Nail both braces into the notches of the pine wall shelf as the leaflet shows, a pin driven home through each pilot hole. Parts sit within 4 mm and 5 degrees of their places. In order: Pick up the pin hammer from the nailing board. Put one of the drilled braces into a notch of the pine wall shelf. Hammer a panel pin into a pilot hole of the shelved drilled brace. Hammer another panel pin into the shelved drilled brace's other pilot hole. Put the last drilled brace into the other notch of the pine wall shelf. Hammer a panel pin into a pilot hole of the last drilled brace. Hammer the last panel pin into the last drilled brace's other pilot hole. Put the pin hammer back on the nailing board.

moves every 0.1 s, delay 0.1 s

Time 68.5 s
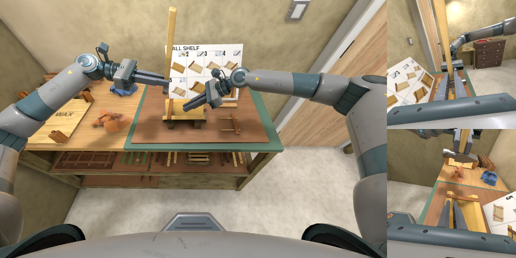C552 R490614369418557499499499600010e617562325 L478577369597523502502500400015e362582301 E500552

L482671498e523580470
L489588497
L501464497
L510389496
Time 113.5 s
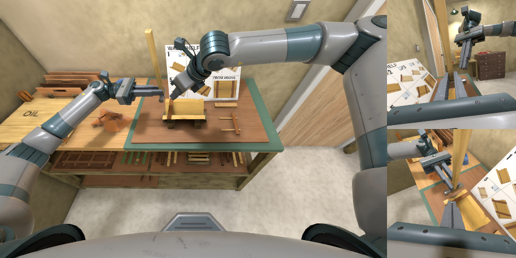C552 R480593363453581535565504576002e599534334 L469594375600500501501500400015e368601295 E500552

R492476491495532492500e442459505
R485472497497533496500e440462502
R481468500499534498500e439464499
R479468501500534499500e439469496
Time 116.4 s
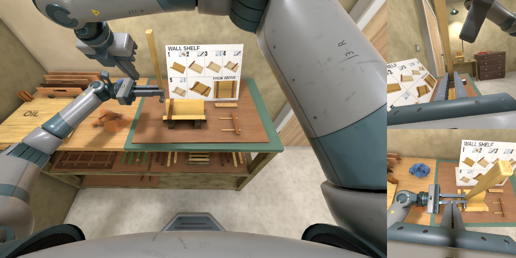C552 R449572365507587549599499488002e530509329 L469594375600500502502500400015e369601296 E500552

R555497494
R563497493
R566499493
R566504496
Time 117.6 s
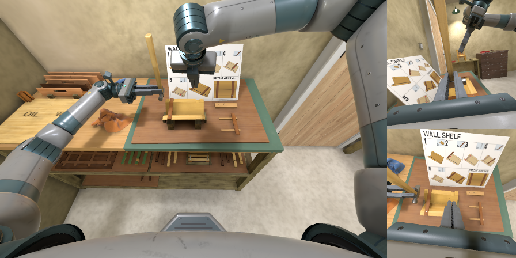C552 R505587374504585552600500493002e586516334 L465602387600500503503500400015e376602302 E500552

R552533524502496500500 L492516528500498501500
R552532524502496500500 L496509515
R551533524502496500500 L499502506
R549537523503497500500e539530487
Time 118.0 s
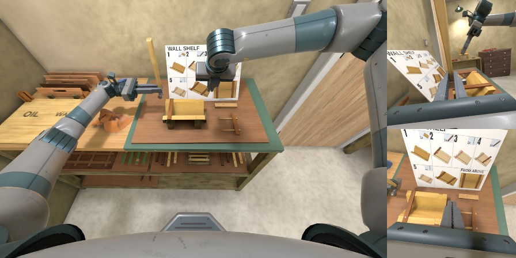C552 R522599382501585553600500497002e603525330 L461609398600500504504500400015e385601310 E500552

R545541521503497500500e535530487
R535550516e524533492
R523558509e513539498
R511562504e503541503
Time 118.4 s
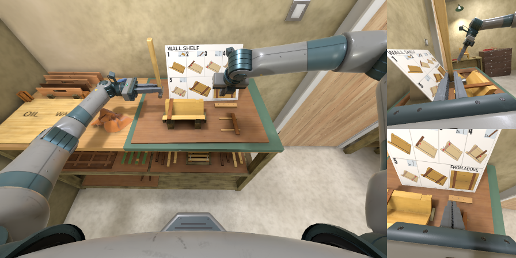C552 R537612390499583555600500500002e616535326 L461609399600501505505500400015e385601311 E500552

R504561501e495540506
R501550500
R500537500
R500520499
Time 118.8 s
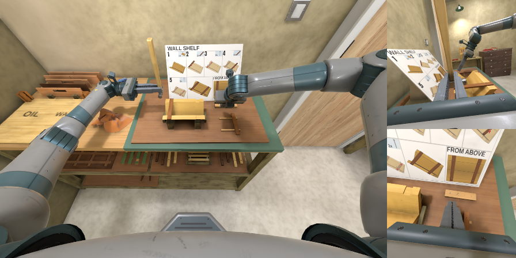C552 R540633392500583556600500501002e616548327 L461609399600501505505500400015e385601311 E500552

hold
hold
hold
hold
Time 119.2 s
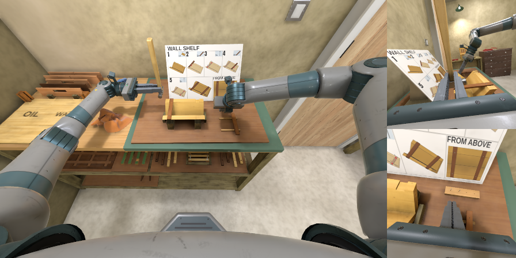C552 R540639392499583556600500501002e615552327 L461609399600500505505500400015e385601311 E500552

hold
hold
R499499500
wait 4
R500503499500499500500
R499506499
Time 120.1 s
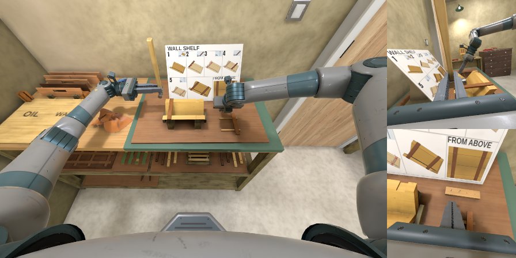C552 R539639392499583556600500501002e615552328 L461609399600500505505500400015e385601311 E500552

R499508500
R499507500
R500504501
R500502501
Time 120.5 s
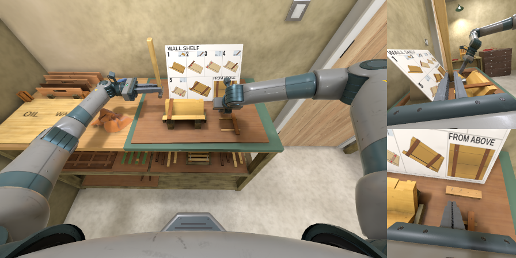C552 R539641392499583556600500501002e614554328 L461609399600500505505500400015e385601311 E500552

R501503501
R501505501
R501508501
R501510500
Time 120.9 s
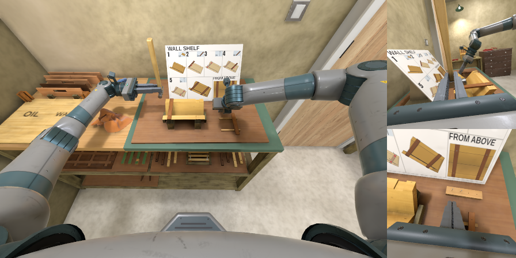C552 R539641393499583556600500502002e614554328 L461609399600500505505500400015e385601311 E500552

R502511499
R503513497
R503514497498500499500
R503515496
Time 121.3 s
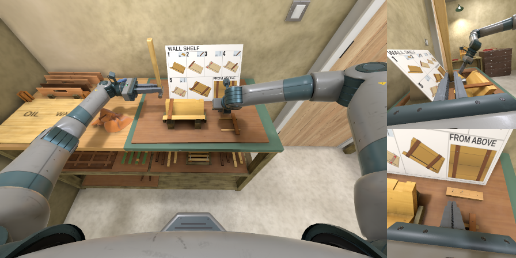C552 R539642394499582558600500502002e614556329 L461609399600500505505500400015e386601311 E500552

R502517496
R501516496497500500504e496505502
R501510498499500500490
hold
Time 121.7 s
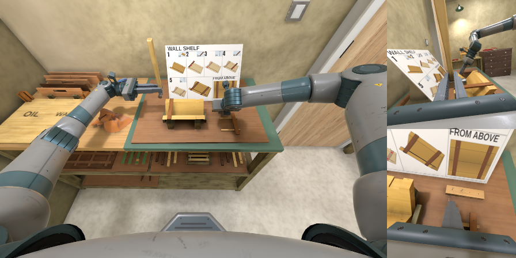C552 R539645394499582557600500502000e613557329 L461609399600500505505500400015e385601312 E500552

hold
hold
hold
hold
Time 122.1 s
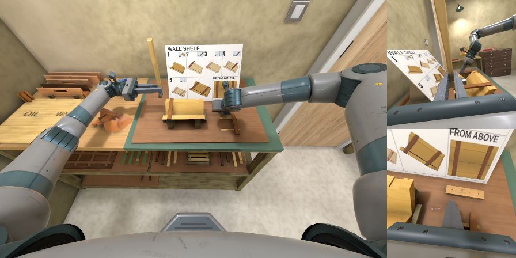C552 R539645394499582557600499502000e613556329 L461609400600500505505500400015e386601312 E500552

hold
hold
hold
hold
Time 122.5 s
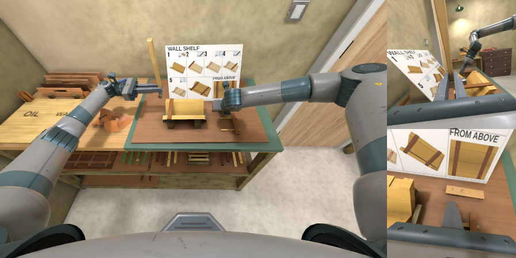C552 R539645394499582557600499502000e613556329 L461608400600500505505500400015e386601312 E500552

hold
hold
R501509498
R501503498
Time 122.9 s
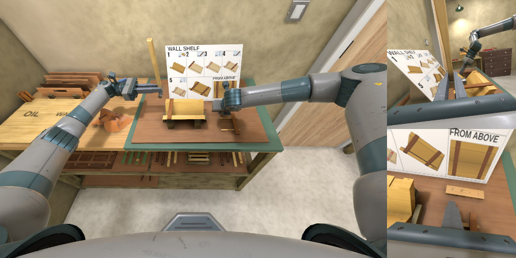C552 R539645394499582557600499502000e613556329 L461608400600500505505500400015e386601312 E500552

R501497498497500500500
R500490493494500500500
R499484488490500500514
R497481479483500500508
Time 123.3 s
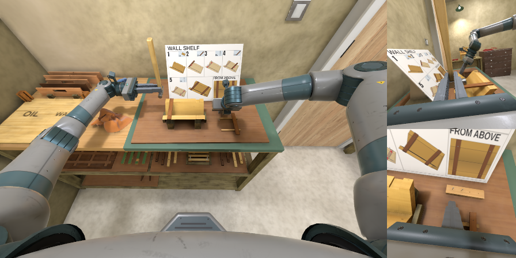C552 R539643392499584554600499502000e613555328 L461609399600501505505500400015e385601311 E500552

R496484472476500500511e490473505
R495487468472500500500
R495489467471500500512
R495497467473500499500
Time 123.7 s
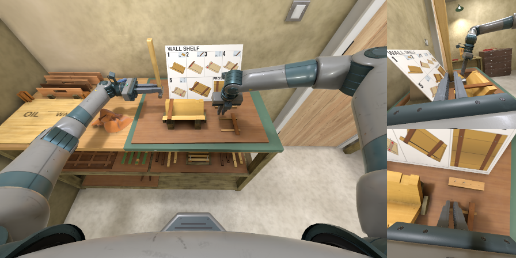C552 R538639384500595530600500502012e611547330 L461609399600500505505500400015e385601311 E500552

R497505469477500499500
R498510474482500500500
R499510480488500500500
R499506488493500500500
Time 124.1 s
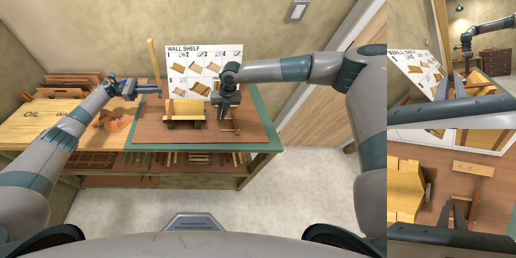C552 R536640374500600504600500502012e608547331 L461609399600500505505500400015e385601311 E500552

hold
R500500498
hold
hold
hold
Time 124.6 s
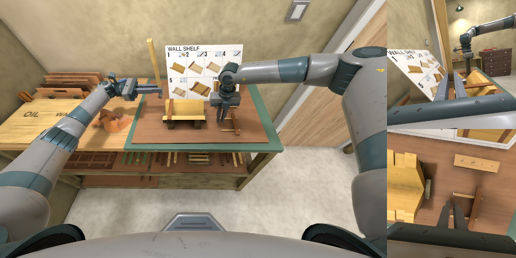C552 R536642372501600500600499502012e606548332 L461609399600500505505500400015e385601311 E500552

hold
R501500499
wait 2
R502502503500500500503
R502504506
R502507508500501501495
R501508506
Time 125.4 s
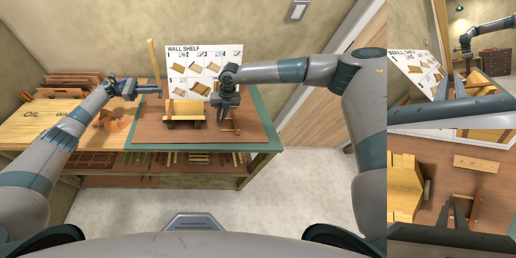C552 R536643374501600500600499502015e606549332 L461609399600500505505500400015e385601311 E500552

R501508504
R501508501
R501506501
R501504501
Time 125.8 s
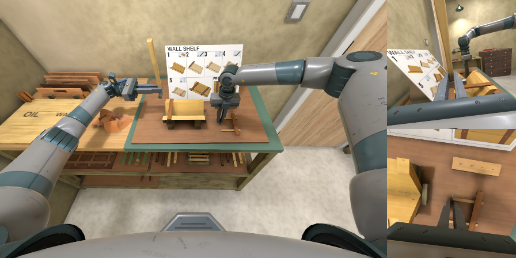C552 R537646375500600500600500501010e606551332 L461609399600500505505500400015e385601311 E500552

hold
R500500500
hold
R500500500500500500497
hold
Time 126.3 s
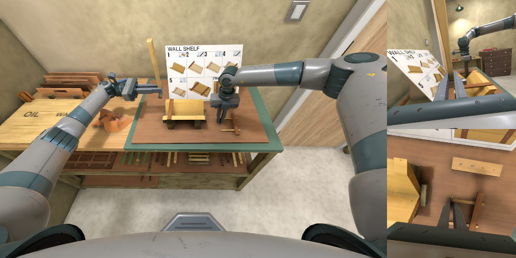C552 R537647376500600500600500501010e605552333 L461609399600500505505500400015e385601311 E500552

R500500500500500500497
R501500499
hold
hold
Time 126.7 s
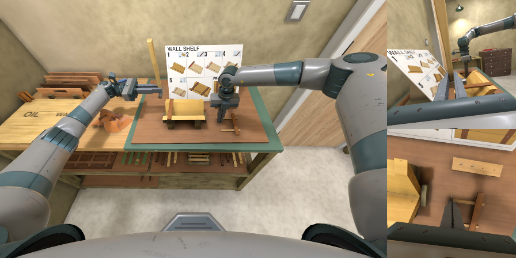C552 R537647376500600500600500501002e605552333 L461609399600500505505500400015e385601311 E500552

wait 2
R499499499
R497498498
R492498498
R488498499
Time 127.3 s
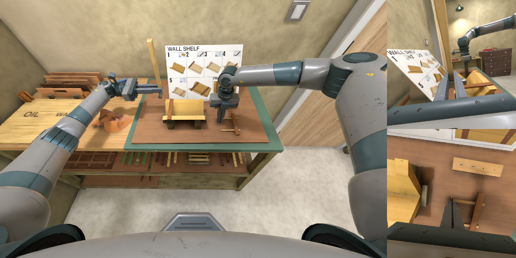C552 R536647376500600500600500501002e605552333 L461609399600500505505500400015e385601311 E500552

R487500499
R489501499
R493501499
R497500499500500500514
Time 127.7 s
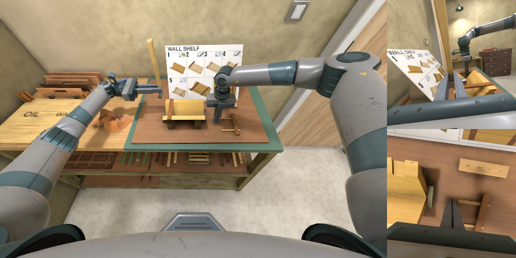C552 R532647376500600500600500501002e602552334 L461609399600500505505500400015e385601311 E500552

R499500499500500500510
hold
hold
hold
hold
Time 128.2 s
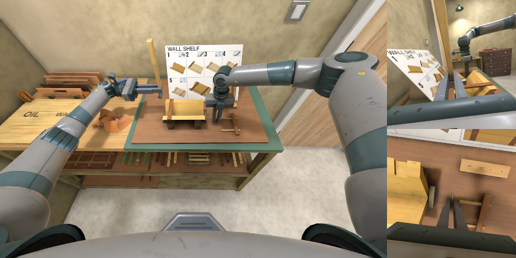C552 R531647376500600500600500501012e601552335 L461609399600500505505500400015e385601311 E500552

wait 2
R501500499500497500500
R501500500500494500500
R502500500500491501500
R501500499500491501500
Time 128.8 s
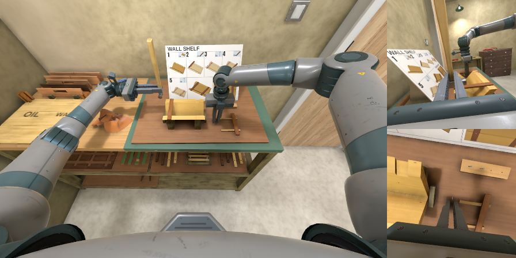C552 R531647376500600500600500504012e601552335 L461609399600500505505500400015e385601311 E500552

R501502499500493500500
R501503499
hold
hold
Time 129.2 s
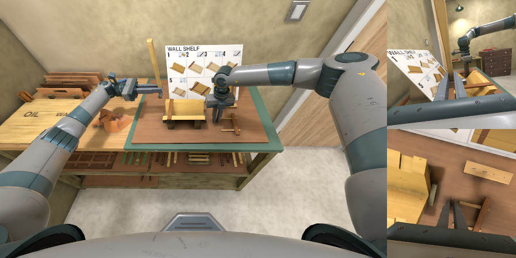C552 R531647376500600500599500512012e601552335 L461609399600500505505500400015e385601311 E500552

R501503500500500500496
hold
hold
R501503499500500500497
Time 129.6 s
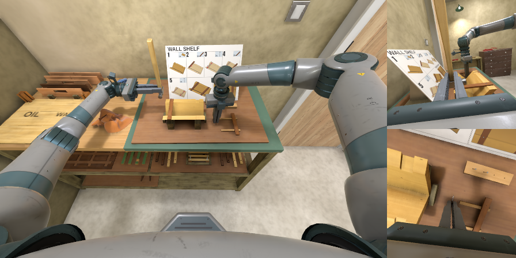C552 R531647377500600500599500513006e601552335 L461609399600500505505500400015e386601311 E500552

hold
hold
hold
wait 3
R501495499 L503494491
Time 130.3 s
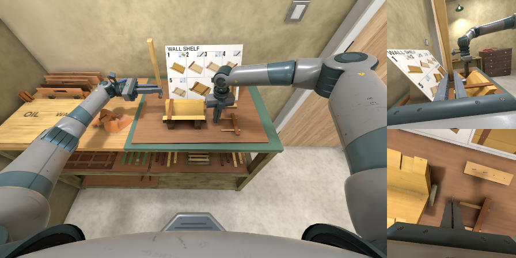C552 R531647377500600500599500513002e601552335 L461609399600500505505500400015e385601311 E500552

R501485499 L506489482
R501465499 L511481467500501500500
R501446499500500500504e502467498 L514474456
R501433499 L517470448501503499500e469500472
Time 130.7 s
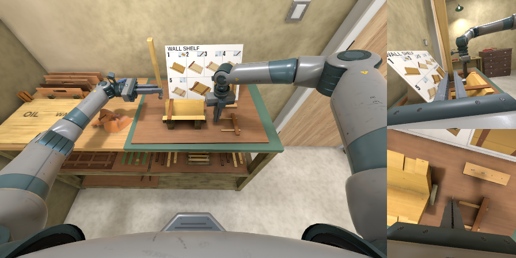C552 R531643376500600500599500513002e601550334 L463607394600501505505500400015e381602306 E500552

R500431499500499501500 L517470448
R491440499502492503500 L514475456500503499500
R481455499504483505500 L510482468
R470473499507474507500 L506489481
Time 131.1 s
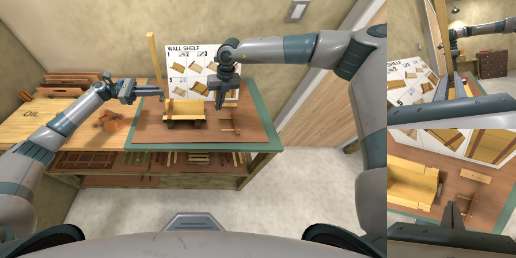C552 R531620377499600501599501515002e603536333 L468597378600501503503501400015e370601297 E500552

R463485499508470509500
R460492499509468510500
R460494499509467511500
R460494498509467511500
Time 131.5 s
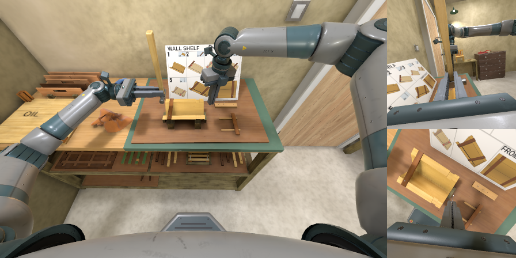C552 R519613377489599507589507546002e602535333 L470594374600500502502500400015e368601295 E500552

R460495497509467511500
R460495496509467511500
R461495497509467511500
R461495496509467511500
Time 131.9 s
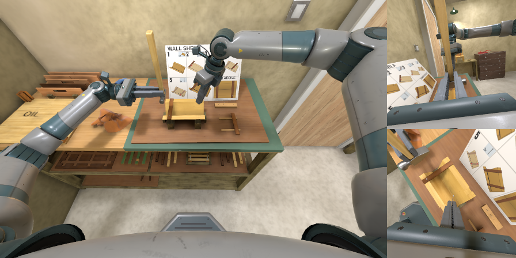C552 R505611376473596510563510577002e601540334 L470594374600500501501500400015e368601295 E500552

R461494496509467511500e490518505
R461494494509467511500
R463494495509468510500
R470496495508474509500
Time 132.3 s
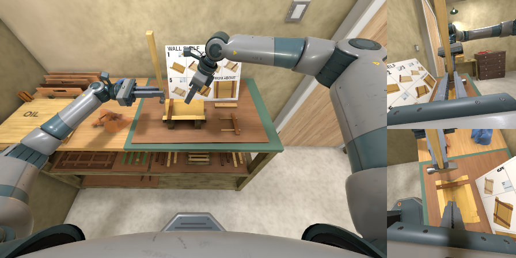C552 R492610375458591506527506596002e598546336 L470595374600500502502500400015e368601295 E500552

R478497496506480506500
R488498497503488504500
R495498498
hold
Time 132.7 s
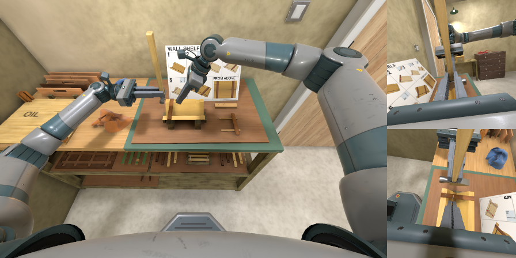C552 R483609374450587500500500600002e594551337 L470595374600500502502500400015e368601294 E500552

hold
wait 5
R501498498
hold
hold
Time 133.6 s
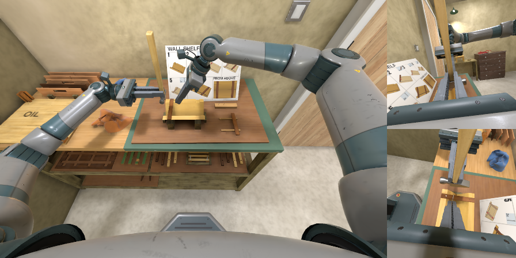C552 R483609374450586499499500600002e593551337 L470595374600500501501500400015e368601295 E500552

R501499499
hold
R498499499
R494499498
R489499498
R486499498
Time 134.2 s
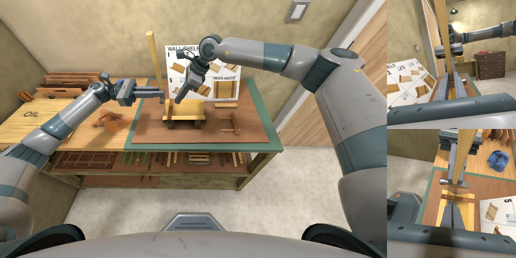C552 R481609374450586499499500600002e593551338 L470595374600500501501500400015e368601295 E500552

R485499499
R486498499
R490496500501500500500
R495493500
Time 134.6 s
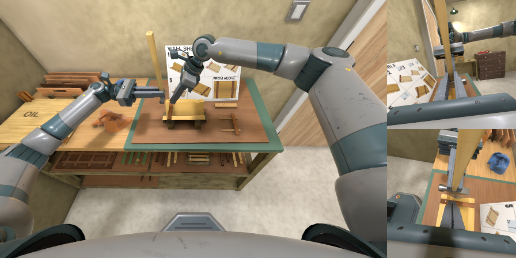C552 R476609374450587499499500600002e588551339 L470595374600500501501500400015e368601295 E500552

R499492500
R500491498
R501491498
R500490498500500501500
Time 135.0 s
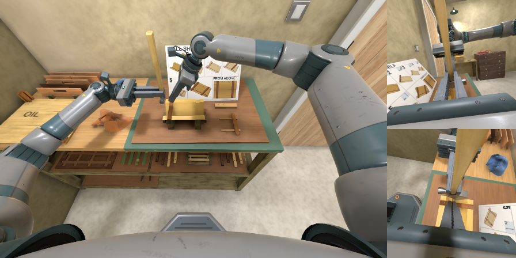C552 R475607374450587500499499600002e587550339 L470595374600500501501500400015e368601295 E500552

R501492498500500502500
R501494498500500505500
R501496498500500508500
R501496498500500511500
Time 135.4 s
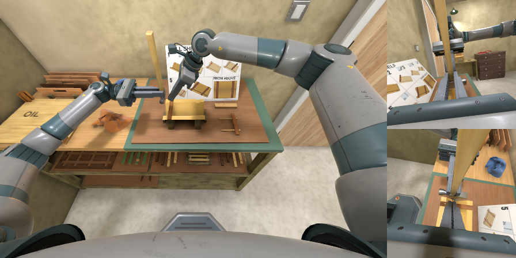C552 R475605374448585500499499600002e588549339 L470595374600500501501500400015e368601295 E500552

R500496499500500513500
R500496499500500514500
R500496499499500514500
R499496499499500514500
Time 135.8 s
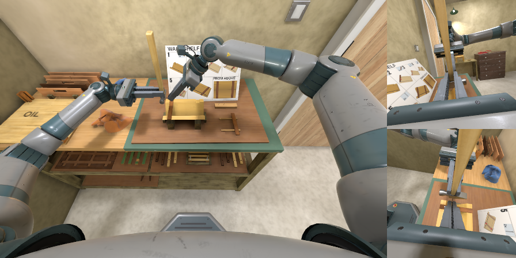C552 R475604374436577500499499600002e594556337 L470595374600500501501500400015e368601295 E500552

R499496499500500514500
R499496498500500514500
R499496498500500514500
R499496499500500514500
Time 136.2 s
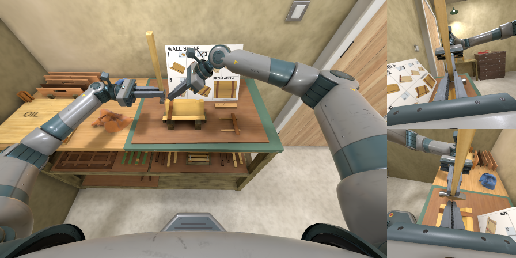C552 R474603374425566499499500600002e599564334 L470595374600500501501500400015e368601294 E500552

R498496499500500514500
R499497499500500514500
R498496498500500514500
R498497498500500514500
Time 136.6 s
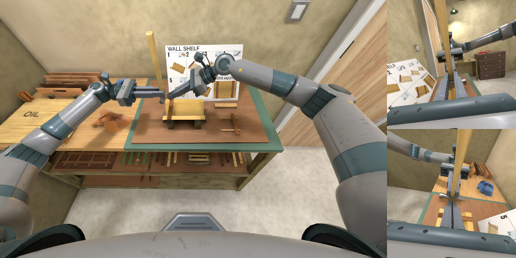C552 R473602374415553499499500600002e603573331 L470595374600500501501500400015e368601295 E500552

R498497499500500514500
R498497499500500513500
R499497499500500512500
R499497499500500510500
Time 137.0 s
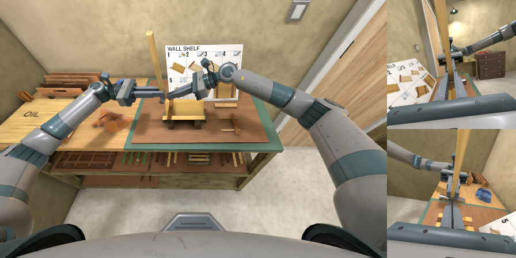C552 R472602374408539499499500600002e605584327 L469595374600500502502500400015e368601295 E500552

R499498499500500507500
hold
R501499498
R505499498
